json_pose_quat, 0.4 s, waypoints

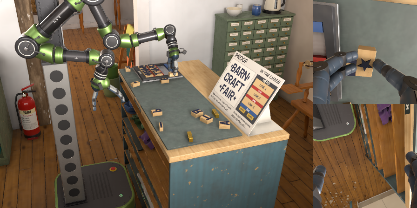R 109 -231 94, 27 -3 -96, 96 -11 27, 126, tips 0 -75 146, 12 74 147, -12 74 147. L 554 80 87, 0 1 -100, 3 -100 -1, 24, tips 0 21 145, 12 -19 147, -12 -20 146. Base. Camera -88 -1735 876, 25 85 -47, 96 -29 -1
{"right": {"position": [0.109, -0.231, 0.094], "rotation": [0.099, 0.741, 0.658, 0.092], "gripper": 0.126, "thumb": [0.000, -0.075, 0.146], "index": [0.012, 0.074, 0.147], "middle": [-0.012, 0.074, 0.147]}, "left": {"position": [0.554, 0.080, 0.087], "rotation": [0.004, -1.000, -0.015, -0.001], "gripper": 0.024, "thumb": [0.000, 0.021, 0.145], "index": [0.012, -0.019, 0.147], "middle": [-0.012, -0.020, 0.146]}, "base": [0.000, 0.000, 0.000]}

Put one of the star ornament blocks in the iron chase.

{"right": {"position": [0.108, -0.226, 0.096], "rotation": [0.102, 0.740, 0.658, 0.091]}, "left": {"position": [0.553, 0.086, 0.087], "rotation": [0.001, -1.000, -0.015, -0.001], "gripper": 0.009, "thumb": [0.000, 0.012, 0.142], "index": [0.012, -0.009, 0.144], "middle": [-0.012, -0.013, 0.144]}, "base": [-0.011, 0.086, 0.000]}
